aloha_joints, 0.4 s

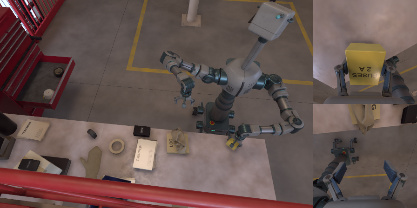R joints 15 112 20 118 -58 101 -146, 341 -396 579, 0 0 -100, 0 -100 0, 96. L joints 99 19 -91 99 -90 88 -137, 476 4 355, 0 -1 -100, -60 -80 1, 69. Torso joints 230. Base. Camera 1090 -457 1727, -53 -9 -84, -16 99 -1
[1.726, 0.330, -1.595, 1.724, -1.574, 1.538, -2.390, 0.72, 0.256, 1.953, 0.356, 2.067, -1.009, 1.758, -2.541, 1.00, 0.230, 0.000, 0.000, 0.000]

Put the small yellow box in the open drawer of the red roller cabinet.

[1.804, 0.482, -1.528, 1.841, -1.479, 1.617, -2.210, 0.60, 0.255, 1.954, 0.356, 2.068, -1.009, 1.757, -2.539, 1.00, 0.230, 0.000, 0.000, 0.000]
